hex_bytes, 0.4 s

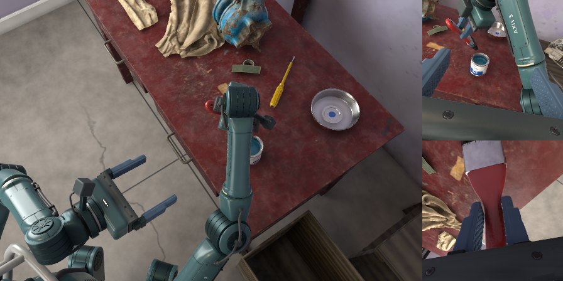R 22 780 427, -10 92 39, -24 36 -90, 23. L -130 638 198, 74 31 59, 62 0 -78, 96. Camera 981, -3 91 41, 100 3 0

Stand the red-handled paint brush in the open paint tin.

8E880767F82D639AF4EE1800800800800800800207
